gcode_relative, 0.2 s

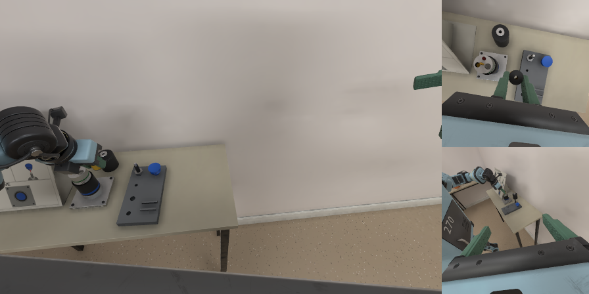R 365 -285 434, 24 88 -41, 97 -24 4, 110. L 422 368 173, 42 4 -91, 10 -99 0, 26. Base. Head 4 46. Camera 96 6 601, 69 5 -72, 7 -100 0

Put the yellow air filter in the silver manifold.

T2 G91 G1 X2.1 Y44.1 Z2.2 A-0.1 B0.1 C4.1 S0.0
